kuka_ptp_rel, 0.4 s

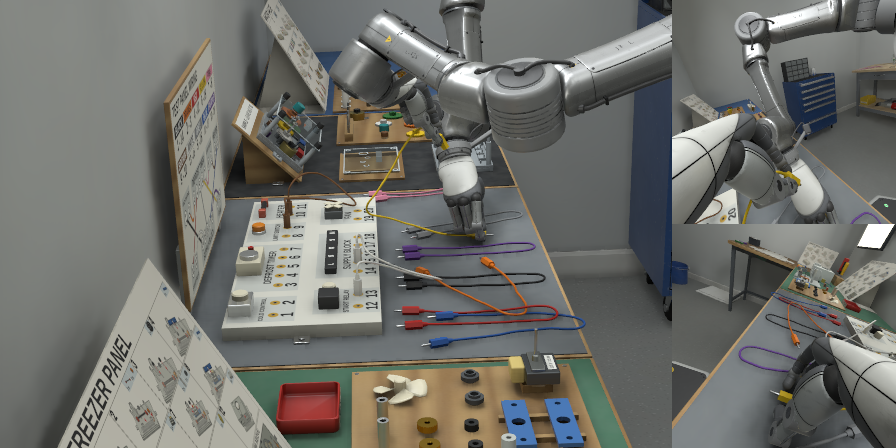R joints 86 44 -133 108 24 9 59, 466 -72 4, -25 3 -97, 14 99 -1, 13, tips 16 30 122, 18 71 124, 7 47 80, -11 43 72. L joints 67 32 -54 86 124 -75 -36, 546 -42 207, -47 -14 -87, 18 95 -24, 1, tips 16 -37 134, 17 -59 136, 7 -48 68, -11 -47 60. Torso joints 802. Base. Camera 664 1831 734, 3 -94 -34, -100 -2 -5

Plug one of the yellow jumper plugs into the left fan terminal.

R: PTP_REL {A1 -0.16, A2 -0.12, A3 0.04, A4 -0.22, A5 0.01, A6 0.05, A7 -0.04}
R: GRIP(11.2)
R: SET_thumb({thumb_x 0.0, thumb_y 2.4, thumb_z -0.5})
R: SET_index({index_x 0.3, index_y -2.3, index_z -0.9})
L: PTP_REL {A1 0.01, A2 -0.03, A3 0.00, A4 -0.07, A5 0.01, A6 -0.03, A7 -0.02}
L: GRIP(0.1)
L: SET_index({index_x -1.0, index_y -1.9, index_z 1.2})
